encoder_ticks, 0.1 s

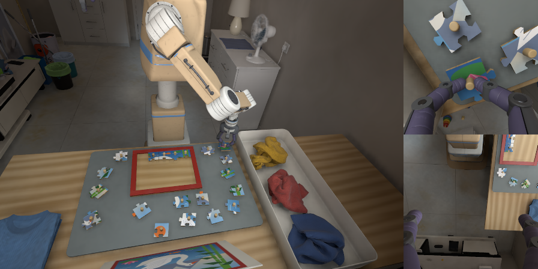R joints 164 -20 -132 71 7 83 147, 277 54 616, 0 0 -100, 0 100 0, 126, tips 0 -74 146, 0 74 147. L joints -43 34 -107 81 70 -35 -147, -280 268 53, 0 0 -100, 92 -38 0, 8, tips 0 12 146, 0 -13 146. Torso joints 670. Base. Camera 59 970 805, -21 -71 -68, -98 19 10
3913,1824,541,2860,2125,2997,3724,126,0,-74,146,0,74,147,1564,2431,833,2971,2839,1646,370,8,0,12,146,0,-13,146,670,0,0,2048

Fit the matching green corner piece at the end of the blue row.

3913,1824,541,2860,2125,2997,3724,126,0,-74,146,0,74,147,1547,2447,823,3024,2891,1648,327,0,0,8,144,0,-7,144,670,0,0,2048
